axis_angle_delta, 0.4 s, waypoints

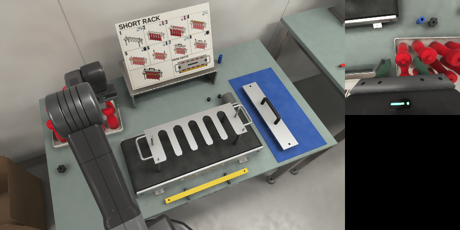R 663 -121 162, -1 0 -100, 17 98 0, 64. Base. Camera 40 -63 1082, 42 -26 -87, -51 -86 1

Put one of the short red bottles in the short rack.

position: 0.1 0.2 -1.2; rotation: -0.14 -0.99 0.02 0.1
base: 0.0 0.0 0.0
